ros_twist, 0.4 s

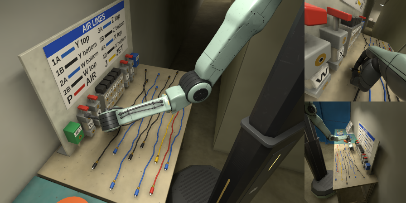R 361 461 36, 30 16 -94, 66 -74 9, 0, tips 22 41 129, 25 67 131, 8 55 75, -14 52 67. Base. Camera -316 602 762, 66 -36 -66, -48 -88 0

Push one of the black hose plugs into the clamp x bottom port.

twist: {linear: {x: 0.058, y: 0.045, z: 0.008}, angular: {x: 0.02, y: -0.01, z: -0.18}}
gripper: {position: 0.000}
thumb: {thumb_x: 0.004, thumb_y: 0.002, thumb_z: -0.002}
index: {index_x: 0.002, index_y: -0.002, index_z: -0.002}
middle: {middle_x: 0.000, middle_y: 0.000, middle_z: 0.000}
ring: {ring_x: 0.000, ring_y: -0.002, ring_z: 0.000}
cmd_vel: {linear: {x: 0.000, y: 0.000}, angular: {z: 0.000}}
